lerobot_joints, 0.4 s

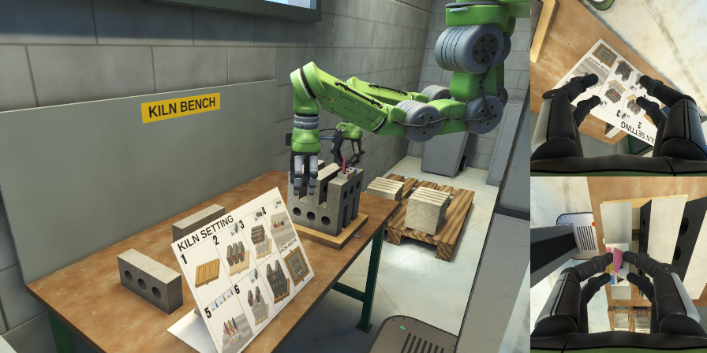R joints -39 -15 90 27 49 -129 88, 406 86 282, -5 3 -100, 100 -3 -5, 10, tips 17 -13 146, 18 13 146, -18 20 146, -18 -20 147. L joints 48 -20 91 43 116 152 16, 356 501 344, 0 0 -100, -60 80 0, 57, tips 19 36 146, 18 -37 147, -18 -36 147, -18 36 147. Torso joints 834. Base. Camera -46 1249 681, 53 -77 -35, -82 -58 3
{"right_j1.pos": -39.3, "right_j2.pos": -15.3, "right_j3.pos": 89.9, "right_j4.pos": 27.2, "right_j5.pos": 49.3, "right_j6.pos": -128.5, "right_j7.pos": 87.9, "right_grip.pos": 8, "right_thumb_x.pos": 17.1, "right_thumb_y.pos": -12.9, "right_thumb_z.pos": 145.8, "right_index_x.pos": 18.4, "right_index_y.pos": 13.0, "right_index_z.pos": 145.7, "right_middle_x.pos": -18.4, "right_middle_y.pos": 19.9, "right_middle_z.pos": 146.4, "right_ring_x.pos": -18.4, "right_ring_y.pos": -20.4, "right_ring_z.pos": 146.6, "left_j1.pos": 47.7, "left_j2.pos": -19.7, "left_j3.pos": 91.3, "left_j4.pos": 42.9, "left_j5.pos": 116.5, "left_j6.pos": 151.9, "left_j7.pos": 15.6, "left_grip.pos": 45, "left_thumb_x.pos": 18.5, "left_thumb_y.pos": 36.5, "left_thumb_z.pos": 146.2, "left_index_x.pos": 18.4, "left_index_y.pos": -36.6, "left_index_z.pos": 146.9, "left_middle_x.pos": -18.4, "left_middle_y.pos": -36.3, "left_middle_z.pos": 146.7, "left_ring_x.pos": -18.4, "left_ring_y.pos": 36.3, "left_ring_z.pos": 147.0, "t1.pos": 833.7, "forward.pos": 0.0, "left.pos": 0.0, "turn_left.pos": 0.0}

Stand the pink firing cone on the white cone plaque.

{"right_j1.pos": -39.3, "right_j2.pos": -16.2, "right_j3.pos": 89.8, "right_j4.pos": 27.9, "right_j5.pos": 48.7, "right_j6.pos": -128.0, "right_j7.pos": 87.5, "right_grip.pos": 0, "right_thumb_x.pos": 17.3, "right_thumb_y.pos": -9.3, "right_thumb_z.pos": 144.6, "right_index_x.pos": 18.4, "right_index_y.pos": 8.1, "right_index_z.pos": 143.8, "right_middle_x.pos": -18.4, "right_middle_y.pos": 20.2, "right_middle_z.pos": 146.5, "right_ring_x.pos": -18.4, "right_ring_y.pos": -20.9, "right_ring_z.pos": 146.6, "left_j1.pos": 47.7, "left_j2.pos": -19.8, "left_j3.pos": 91.3, "left_j4.pos": 42.9, "left_j5.pos": 116.5, "left_j6.pos": 151.9, "left_j7.pos": 15.6, "left_grip.pos": 45, "left_thumb_x.pos": 18.5, "left_thumb_y.pos": 36.4, "left_thumb_z.pos": 146.2, "left_index_x.pos": 18.4, "left_index_y.pos": -36.5, "left_index_z.pos": 146.9, "left_middle_x.pos": -18.4, "left_middle_y.pos": -36.2, "left_middle_z.pos": 146.7, "left_ring_x.pos": -18.4, "left_ring_y.pos": 35.3, "left_ring_z.pos": 146.4, "t1.pos": 833.7, "forward.pos": 0.0, "left.pos": -0.1, "turn_left.pos": 0.0}
